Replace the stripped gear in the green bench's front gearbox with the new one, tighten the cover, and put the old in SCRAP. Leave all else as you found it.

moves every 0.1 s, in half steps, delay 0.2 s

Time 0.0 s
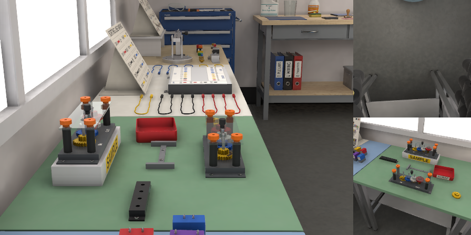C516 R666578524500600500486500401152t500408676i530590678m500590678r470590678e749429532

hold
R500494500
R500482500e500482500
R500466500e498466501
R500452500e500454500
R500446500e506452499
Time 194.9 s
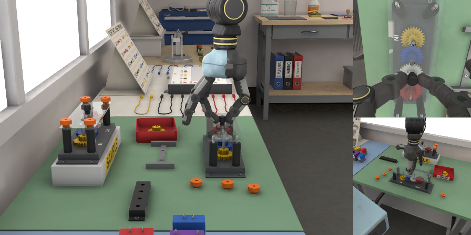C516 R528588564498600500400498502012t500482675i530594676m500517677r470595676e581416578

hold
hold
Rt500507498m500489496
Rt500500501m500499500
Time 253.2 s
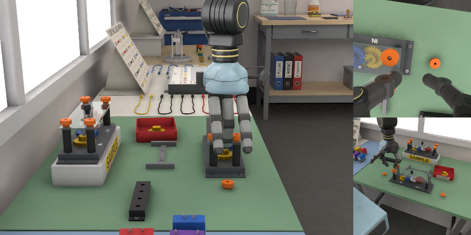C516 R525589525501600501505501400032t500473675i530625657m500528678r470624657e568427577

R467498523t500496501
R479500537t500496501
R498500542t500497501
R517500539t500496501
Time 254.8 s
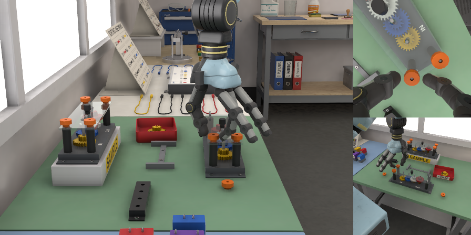C516 R520589536500600500582500443035t500469676i530625657m500528678r470624657e569435598

R500504500500410500500
R501502502500432500500m500501501
R500502500498468501500
hold
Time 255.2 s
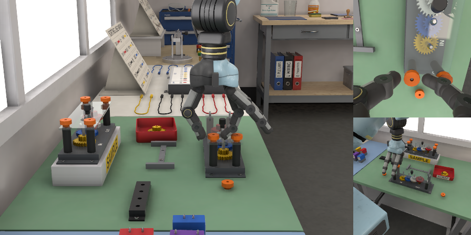C516 R520589536500600500600500498034t500469676i530625657m500527677r470624657e569443606

R502500499500500500500
R500500500
hold
hold
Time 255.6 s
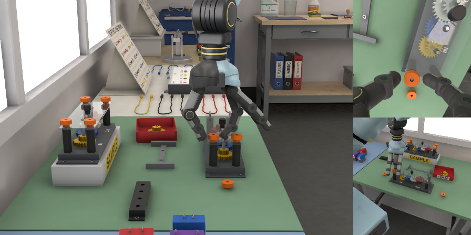C516 R520590536500600500598500521035t500469676i530625657m500528678r470624657e569444608

Rt500504500m500497500
Rt500506500m500494500
R499500498
Rt500506500m500494500
Rt500506500m500499500
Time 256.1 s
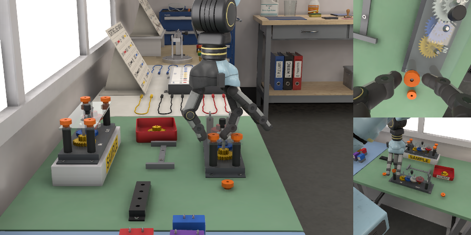C516 R520590536500600500598500521033t500471676i530625657m500526678r470624657e569444608

Rt500503499m500495498
Rt500512495i500496504m500479492r500496504
Rt500521491i500494505m500465484r500493506
R502500499500514500500t500526488i500493506m500460479r500493506e500498500
R502500499500548500500i500492506r500492506
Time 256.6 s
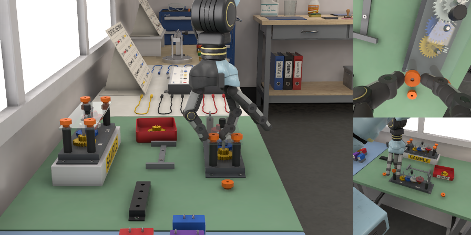C516 R520590536500600500598500521023t500476676i530624657m500522678r470624657e568444608

R500498500500576500500t500526488i500492506r500492506
R502498499500590500500i500492506m500461480r500492506e503468464
R502498499500592500500i500492505r500492505
R500498500500592500500i500492505r500492505
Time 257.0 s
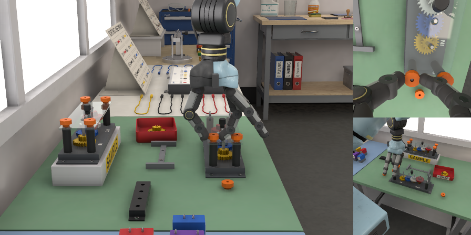C516 R520590536500600500600500491020t500477676i530615665m500521678r470614665e568441605

R502498499500594500500i500492505r500492505e503468457
R500498500502596499500i500492505r500492505
R501498502502596499500i500492504r500493504
R500498500500596500500
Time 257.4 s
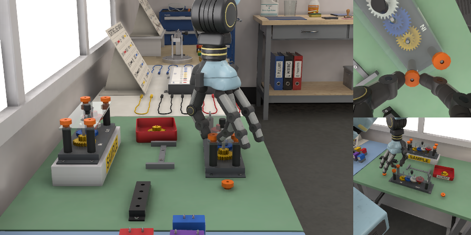C516 R520590536500600500578500437020t500477676i530606670m500521678r470606671e569435596

R502498499500598500500e504474454
R502498499500598500500i500497501
R500498500500600500500
R500498500500602500500
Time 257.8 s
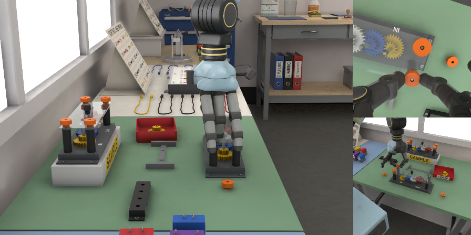C516 R520590536500600500519500402020t500477675i530598675m500521678r470599675e569429586

R500498500500602500500
R500498500502592499500
R500498500502570499500e502488467
R500498500500552500500
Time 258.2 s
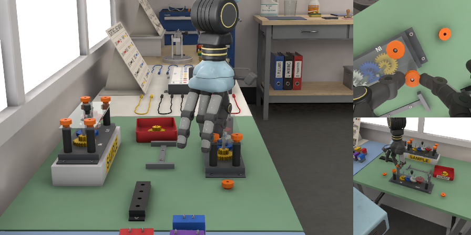C516 R520590536500600500441500419020t500477675i530595676m500521678r470598675e570424574

R500498500500544500500
R500498500500544500500
R500498500500544500500
R500498500500540500500
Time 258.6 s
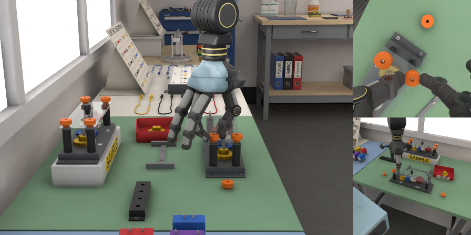C516 R520590536500600500412500452021t500477675i530595676m500521678r470598675e570422568

R500498500500528500500
R501498497500520500500
R501498497500516500500
R501498497502514499500
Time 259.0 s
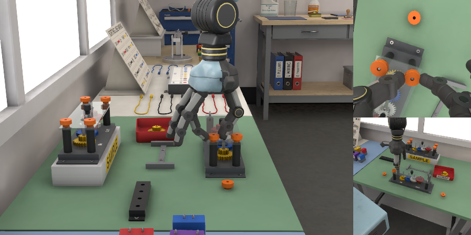C516 R520590536500600500403500477021t500477675i530595676m500521678r470598675e571420564

R500498500502514499500
R500498500500520500500
R500498500500532500500
R500498500500536500500
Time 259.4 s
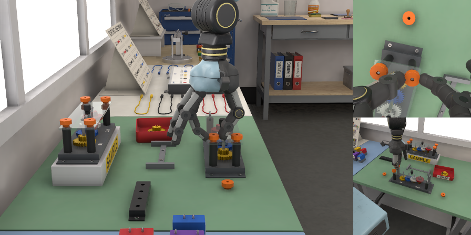C516 R520590536500600500401500487020t500477675i530595676m500521678r470598675e571420562

R500498500500528500500
R500498500500518500500
R500500500500516500500
R500500500500516500500
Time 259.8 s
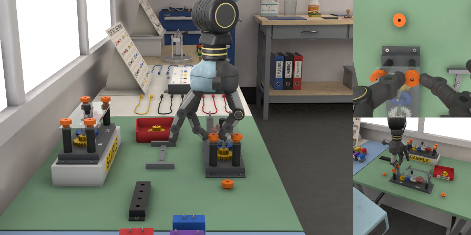C516 R520590536500600500400500508020t500477675i530595676m500521678r470598675e571419559

R500500500500494500500
hold
hold
hold
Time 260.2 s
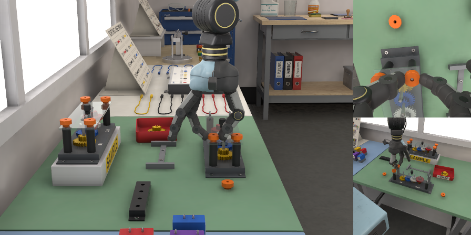C516 R520590536500600500401500516020t500477675i530595676m500521678r470598675e571419558

hold
Rt500515495m500477491
Rt500501500m500498500
Rt500499500m500501500
hold
Rt500500499
R500500500t500499500m500500499
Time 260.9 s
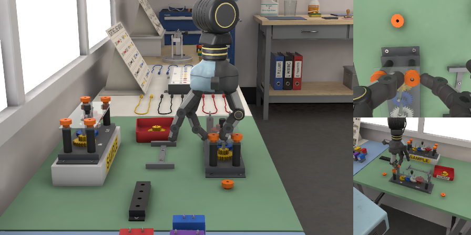C516 R520590536500600500401500511025t500475676i530595676m500523678r470598675e571419558

Rt500496500m500503500
Rm500504500
Rt500496500
Rt500499500m500501500
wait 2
R500482500
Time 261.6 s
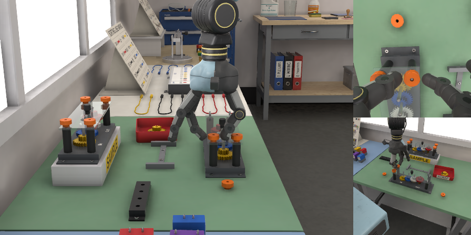C516 R520590536500600500401500511032t500472676i530595676m500527678r470598675e571419558

R501462497
R507446480i500508496r500508496
R512448456500498500500i500519490r500515491
R518474426500496500500i500520488m500501500r500515491
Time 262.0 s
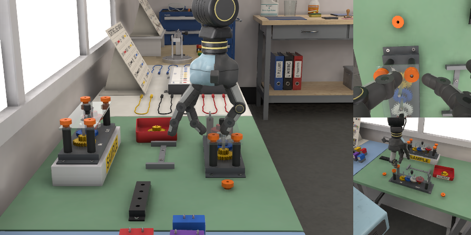C516 R520585536500600500401500511032t500472676i530595676m500526678r470598675e574417559

R524506411499494498500t500499500i500517488r500512491
R523544414501494497500i500512491r500510492
R518568430499494498500i500509493r500505496
R512580452r500506495
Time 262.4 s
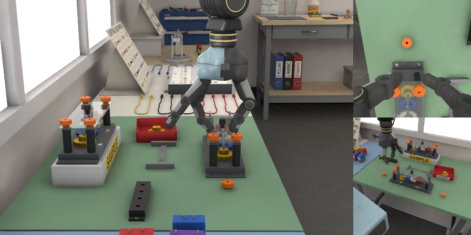C516 R524581520500600500400500508032t500471676i530617663m500527678r470615665e578413552

R507578476500496500500
R504564491i500502498r500505496
R503544496
R502522499
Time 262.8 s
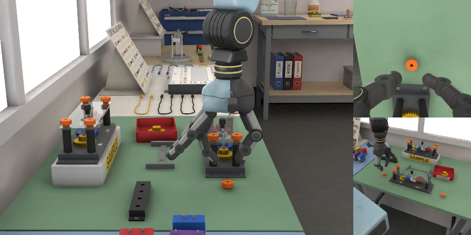C516 R526598512501600500400501505033t500471676i530622659m500527678r470618663e567422541

R501506502r500505496
Rr500504496
hold
R500502500t500498500m500502500
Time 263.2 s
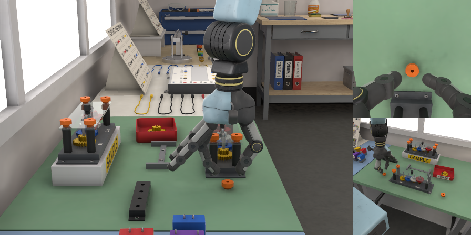C516 R526602511501600500400501505033t500471676i530622659m500527678r470622659e563426538

R500512500
R500524500t500498500
R500530500e480522497
R500528500e482520496
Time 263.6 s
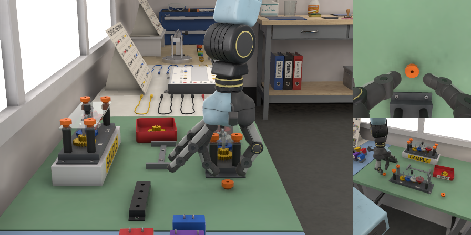C516 R526603511500600500400500505036t500469676i530622659m500529678r470625657e563427537

R500522500e484516493
R499516498e490512490
R500510500e494506494
Re499502498
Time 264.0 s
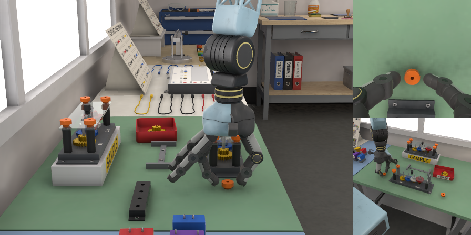C516 R526609511501600500400501505037t500469676i530622659m500529678r470625657e559431536

hold
hold
Rt500502500m500498500
Rt500505500m500495500
Rm500495500
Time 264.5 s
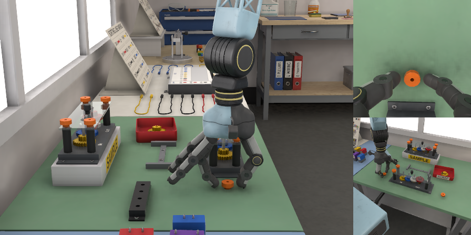C516 R526610511500600500400500505037t500469676i530622659m500529678r470625657e558432535

Rt500505500m500495500
Rt500505500m500495500
Rt500505500m500495500
Rt500501500m500499500
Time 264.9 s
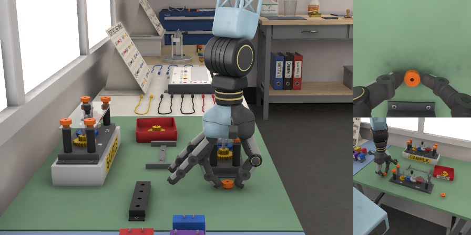C516 R526610511500600500400500505028t500473676i530622659m500524678r470625657e558432535

Rt500504498i500501499m500493497r500498502
Rt500508497i500498502m500486495r500493506
Rt500511496i500494505m500482493r500493506
R500496500i500492507r500492506
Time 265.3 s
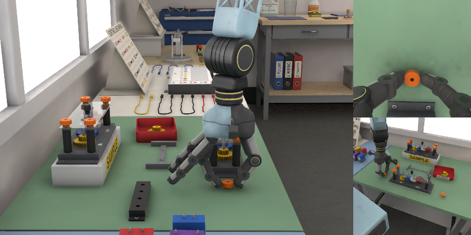C516 R526610511500600500400500505024t500475676i530622660m500523678r470624657e558432535

R498480501500498500500t500511497i500492506m500483494r500492506
R499460503500494500500t500511496i500493505r500492506
R500434512498486501500i500494504r500492505
R499418523498476501500i500494504r500492505
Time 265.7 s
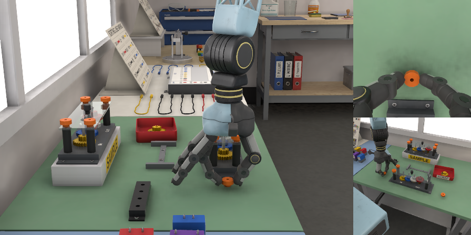C516 R526608511500600500400500504022t500476675i530613667m500521678r470615664e559431536

R499412547500466500500r500492505e559442561
R496418566502460499500i500496502r500492505e563446552
R494434579499456498500r500492504e557456548
R494450588499454498500e546466545
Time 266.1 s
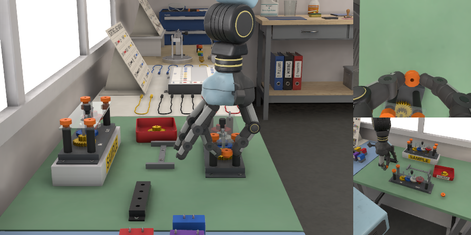C516 R526591518499600500401499485022t500477675i530606671m500521678r470604672e569420546

R495464594499454498500i500496502r500495502e537476541
R495472594502454499500e529484548
R495480597502454499500i500495502r500497501e523492562
R492486601500454500500
